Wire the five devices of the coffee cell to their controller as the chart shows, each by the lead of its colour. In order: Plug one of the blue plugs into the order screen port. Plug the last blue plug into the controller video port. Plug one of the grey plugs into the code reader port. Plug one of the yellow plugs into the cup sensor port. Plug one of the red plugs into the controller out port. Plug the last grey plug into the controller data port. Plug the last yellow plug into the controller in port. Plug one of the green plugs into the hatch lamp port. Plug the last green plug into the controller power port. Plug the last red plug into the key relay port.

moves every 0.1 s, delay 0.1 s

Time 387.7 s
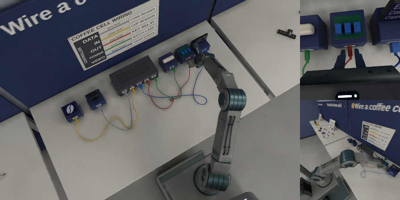C569 R562855446475586545587499550023e589760344

R499500500
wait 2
R504491494
R508482487
R511471480
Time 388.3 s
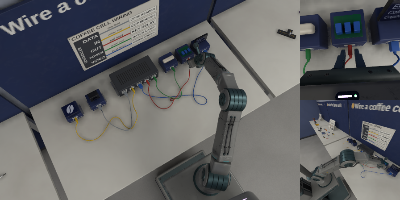C569 R563851443475586545587499550023e589756342

R514466476499500500540
R516461473499500500540
R517458471499499500540
R517457471499499500540
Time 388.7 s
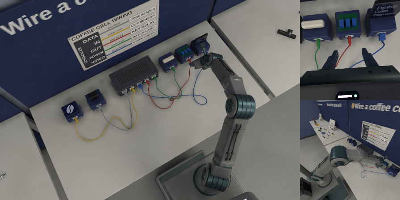C569 R569836433475586545587499550075e593744329

R517458470499500500535
R519460468
R520465466499500500500
R520477467
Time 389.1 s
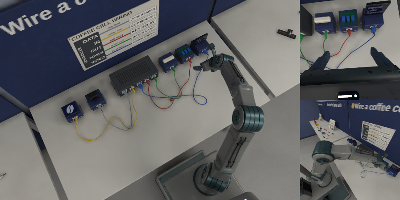C569 R578818417475586544587500550110e594734312

R517490470
R513501478
R509506486499499499500
R505506493
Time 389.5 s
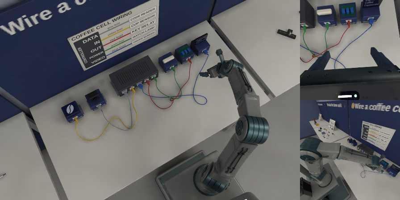C569 R583818409475587543587500550110e594730304

R502502497499500500500
R500500499
hold
hold
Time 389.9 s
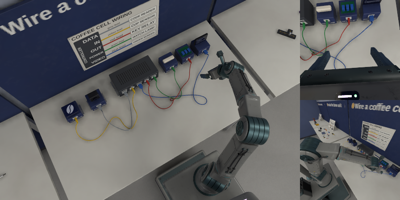C569 R583818409475587543587500550110e594730304

hold
hold
hold
hold
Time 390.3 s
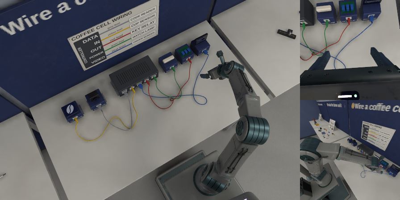C569 R583818409475587543587500550110e594730304

hold
hold
hold
hold
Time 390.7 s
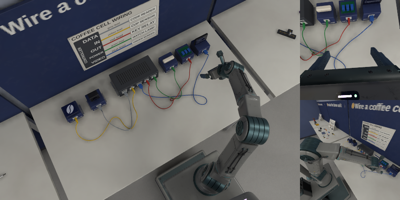C569 R583818409475587543587500550110e594730304

done
